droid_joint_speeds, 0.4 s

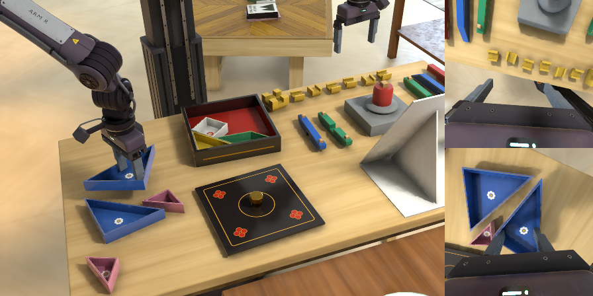R joints 79 63 -120 109 -53 -17 27, 356 -291 842, 0 0 -100, -96 -27 0, 61. L joints 83 114 -118 123 -58 -16 94, 204 449 904, 0 0 -100, 0 -100 0, 110. Torso joints 830. Base. Camera 1267 -450 1557, -74 32 -60, 44 90 -7

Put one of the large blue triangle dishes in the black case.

[0.10, -0.31, 0.17, 0.41, -0.38, -0.11, 1.03, 0.41, 0.00, -0.01, -0.01, -0.01, 0.01, 0.00, 0.00, 0.00, 0.002, 0.000, 0.000, 0.000]
